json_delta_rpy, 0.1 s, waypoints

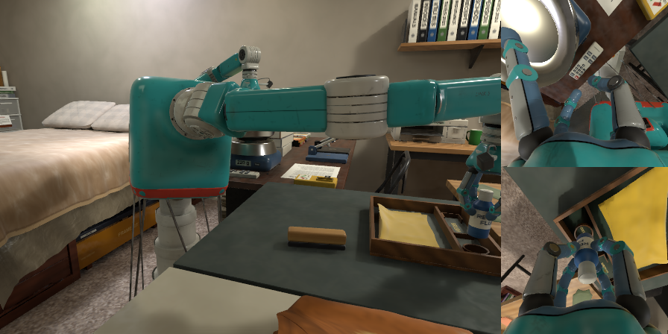R 506 -582 885, -1 4 -100, 40 92 3, 27, tips 0 -18 124, 21 0 123, 0 23 123, -19 0 122. L 336 248 1026, 0 0 -100, 72 -69 0, 18, tips 0 16 123, 94 0 110, 0 -16 123, -93 0 111. Base. Camera -96 -948 1095, 33 91 -23, 94 -34 0

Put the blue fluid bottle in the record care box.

{"right": {"position": {"x": -1.0, "y": -1.1, "z": -3.1}, "rotation": {"roll": -0.1, "pitch": -0.1, "yaw": 0.0}, "grip": 0.10, "thumb": {"thumb_x": 1.0, "thumb_y": 15.0, "thumb_z": -8.0}, "index": {"index_x": -25.8, "index_y": 4.0, "index_z": -14.9}, "middle": {"middle_x": 6.0, "middle_y": -26.0, "middle_z": -14.0}, "ring": {"ring_x": 17.2, "ring_y": 4.0, "ring_z": -8.1}}, "left": {"position": {"x": -0.9, "y": 0.2, "z": 0.7}, "grip": 0.15, "thumb": {"thumb_x": 0.0, "thumb_y": 0.2, "thumb_z": 0.1}, "index": {"index_x": 2.5, "index_y": 0.0, "index_z": -2.5}, "middle": {"middle_x": 0.0, "middle_y": -0.3, "middle_z": 0.1}, "ring": {"ring_x": -2.9, "ring_y": 0.0, "ring_z": -3.0}}}
